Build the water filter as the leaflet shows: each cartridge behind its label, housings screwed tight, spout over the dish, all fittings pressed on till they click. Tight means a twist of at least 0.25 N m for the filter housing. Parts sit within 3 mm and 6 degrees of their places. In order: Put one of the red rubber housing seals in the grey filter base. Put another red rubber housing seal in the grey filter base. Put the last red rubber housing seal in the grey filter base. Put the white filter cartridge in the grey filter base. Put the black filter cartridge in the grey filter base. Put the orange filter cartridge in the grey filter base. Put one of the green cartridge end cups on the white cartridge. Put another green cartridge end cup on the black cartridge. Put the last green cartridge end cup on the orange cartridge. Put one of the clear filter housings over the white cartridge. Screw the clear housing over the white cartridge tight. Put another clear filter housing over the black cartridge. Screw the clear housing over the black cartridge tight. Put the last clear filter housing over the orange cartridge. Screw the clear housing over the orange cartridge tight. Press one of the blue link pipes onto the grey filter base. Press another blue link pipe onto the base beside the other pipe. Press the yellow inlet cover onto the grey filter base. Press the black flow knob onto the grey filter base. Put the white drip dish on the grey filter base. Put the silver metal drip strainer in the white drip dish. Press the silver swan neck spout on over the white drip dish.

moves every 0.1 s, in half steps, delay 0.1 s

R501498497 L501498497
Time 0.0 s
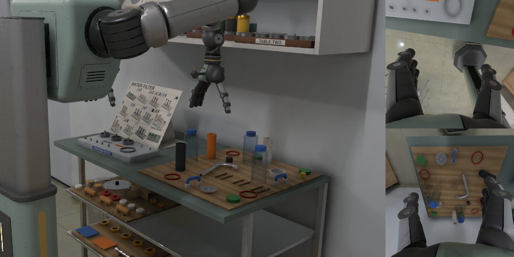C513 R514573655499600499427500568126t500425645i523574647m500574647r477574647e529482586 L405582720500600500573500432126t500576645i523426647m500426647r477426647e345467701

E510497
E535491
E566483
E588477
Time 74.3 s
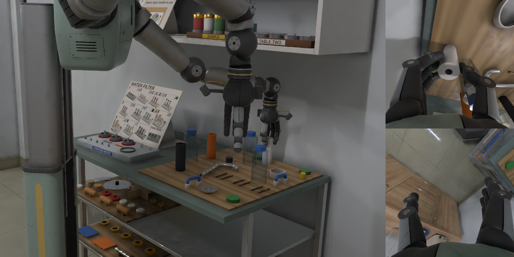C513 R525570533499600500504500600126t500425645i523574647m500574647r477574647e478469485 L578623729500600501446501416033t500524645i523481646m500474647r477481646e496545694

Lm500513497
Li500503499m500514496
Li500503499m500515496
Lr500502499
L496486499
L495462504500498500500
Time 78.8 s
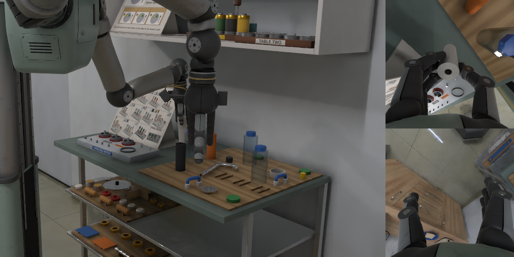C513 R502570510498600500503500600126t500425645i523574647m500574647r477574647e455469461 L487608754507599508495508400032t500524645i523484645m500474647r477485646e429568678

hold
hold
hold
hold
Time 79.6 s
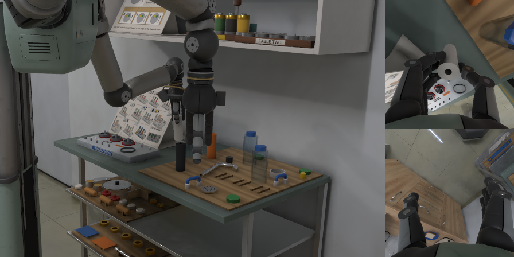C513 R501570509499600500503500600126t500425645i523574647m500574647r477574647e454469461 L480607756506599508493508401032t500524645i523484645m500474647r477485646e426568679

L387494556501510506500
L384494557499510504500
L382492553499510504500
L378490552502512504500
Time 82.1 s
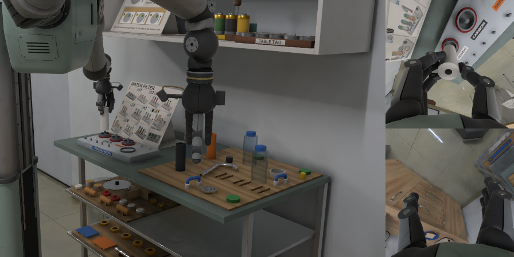C513 R501570509499600500503500600126t500425645i523574647m500574647r477574647e454469461 L392609802499600503469502405032t500524645i523484645m500474647r477485645e401548710

L498508499
L500508497
L498498499
L498498499
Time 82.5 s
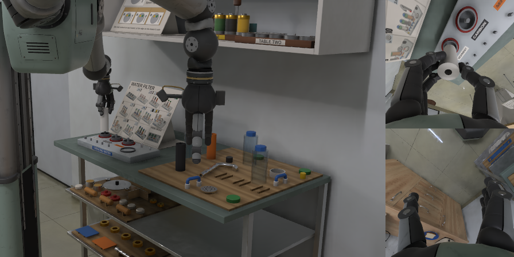C513 R501570509499600500503500600126t500425645i523574647m500574647r477574647e454469461 L392610802499600503469503405032t500524645i523484645m500474647r477485645e401548710

L498498499
hold
hold
hold
hold
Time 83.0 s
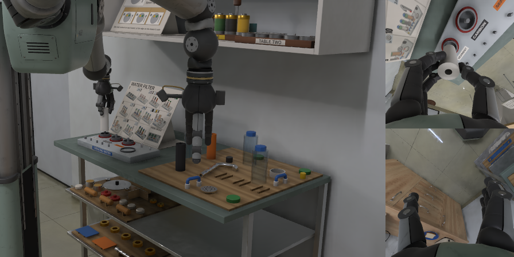C513 R501570509499600500503500600126t500425645i523574647m500574647r477574647e454469461 L392610802499600503469502405032t500524645i523484645m500474647r477485645e401548710

L498494496r500499501
L498492496
L498492499
Lt500489496r500502499
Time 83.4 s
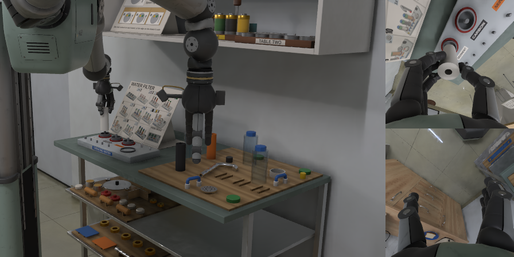C513 R501570509499600500503500600126t500425645i523574647m500574647r477574647e454469461 L392609801499600503469502405032t500524645i523484645m500474647r477484646e401549710

hold
hold
hold
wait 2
L497498498498500499500
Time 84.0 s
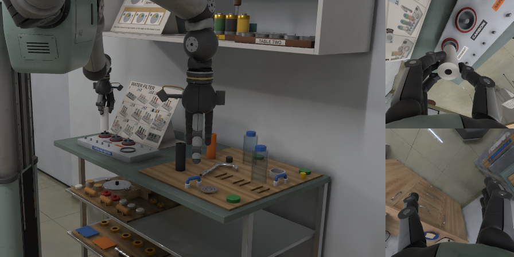C513 R501570509499600500503500600126t500425645i523574647m500574647r477574647e454469461 L392609802499600503469502405032t500523645i523484645m500474647r477485645e401548710

hold
L500500497498500499500
L500504497
L498508499
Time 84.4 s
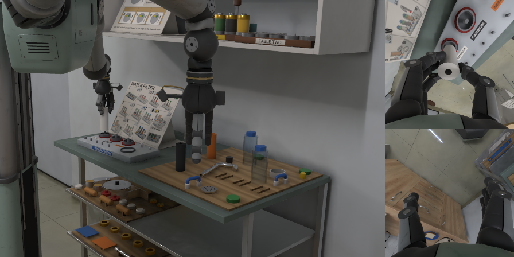C513 R501570509499600500503500600126t500425645i523574647m500574647r477574647e454469461 L392609801500600502469502405032t500523645i523484645m500474647r477485645e401548711

L498508499
L498506499
L497508498
L497508498
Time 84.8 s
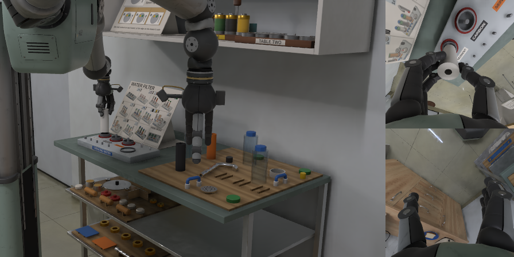C513 R501570509499600500503500600126t500425645i523574647m500574647r477574647e454469461 L392612801500600501469501405032t500523645i523484645m500474647r477485645e401547711

L498508499501500498500
L500506497
L500508497
L498508499
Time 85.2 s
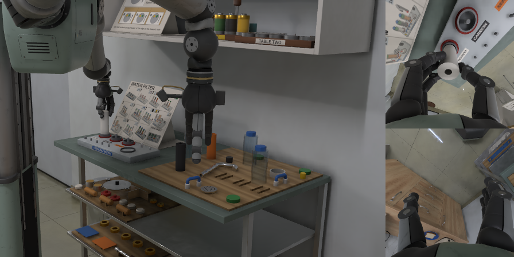C513 R501570509499600500503500600126t500425645i523574647m500574647r477574647e454469461 L392614801501600502469502405032t500523645i523484645m500474647r477485645e401547711

L498506499
L497506498
L497508498
L497508498
